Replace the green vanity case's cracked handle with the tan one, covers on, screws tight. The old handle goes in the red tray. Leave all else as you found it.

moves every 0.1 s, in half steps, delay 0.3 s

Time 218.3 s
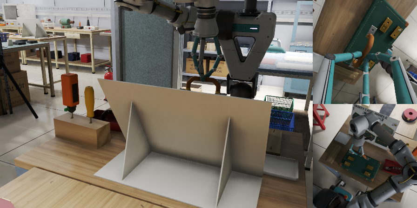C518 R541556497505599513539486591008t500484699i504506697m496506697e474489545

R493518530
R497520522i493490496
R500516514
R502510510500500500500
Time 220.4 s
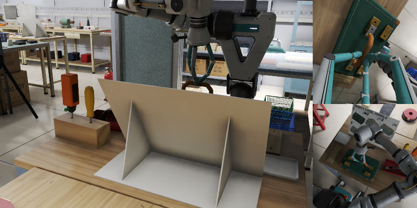C518 R538563508508598516544482588008t500484698i505506697m496506697e468494554

R504500502
hold
R504502502500500498500
R502502502
R502502502
hold
R502500500
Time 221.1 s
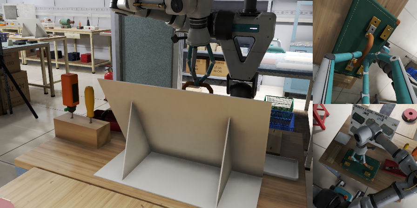C518 R538564508508598516544482588008t500484698i505506697m496506697e468495554

R502502500
R502502502
R502504502
hold
R502502500
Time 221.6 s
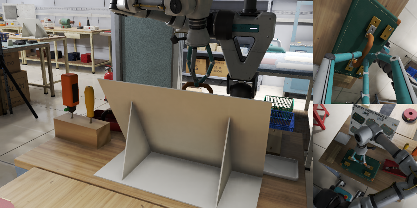C518 R538564508509598516544481588008t500484698i505506697m496506697e467495554

R502502500
R502502500
R502504500
hold
